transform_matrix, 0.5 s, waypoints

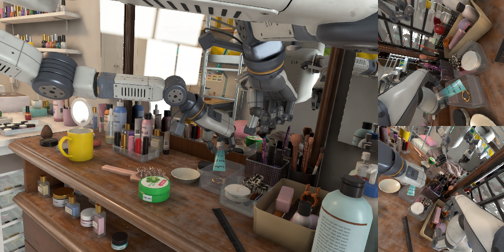R 502 -241 207, 1 0 -100, 100 1 1, 28, tips 16 17 107, 16 77 108, 6 44 74, -10 40 66, -21 39 60. L 631 -94 110, 52 17 -83, -44 89 -10, 10, tips 15 -30 124, 16 -64 125, 6 -45 63, -11 -42 56, -22 -42 51. Camera 20 -411 325, 80 56 -22, 59 -80 8
right matrix: -0.006 1.000 0.007 0.502 1.000 0.006 0.000 -0.241 -0.001 0.007 -1.000 0.207; gripper: 0.028; thumb: 0.016 0.017 0.107; index: 0.016 0.077 0.108; middle: 0.006 0.044 0.074; ring: -0.010 0.040 0.066; little: -0.021 0.039 0.060
left matrix: -0.727 -0.443 0.525 0.631 -0.420 0.891 0.169 -0.094 -0.542 -0.097 -0.834 0.110; gripper: 0.010; thumb: 0.015 -0.030 0.124; index: 0.016 -0.064 0.125; middle: 0.006 -0.045 0.063; ring: -0.011 -0.042 0.056; little: -0.022 -0.042 0.051

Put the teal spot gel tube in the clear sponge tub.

right matrix: -0.006 1.000 0.007 0.502 1.000 0.006 0.000 -0.240 -0.001 0.007 -1.000 0.206; index: 0.016 0.076 0.108; little: -0.021 0.039 0.059
left matrix: -0.729 -0.444 0.521 0.638 -0.421 0.891 0.170 -0.095 -0.539 -0.095 -0.837 0.085; gripper: 0.000; thumb: 0.016 -0.037 0.122; index: 0.016 -0.057 0.123; ring: -0.010 -0.042 0.056; little: -0.021 -0.041 0.051
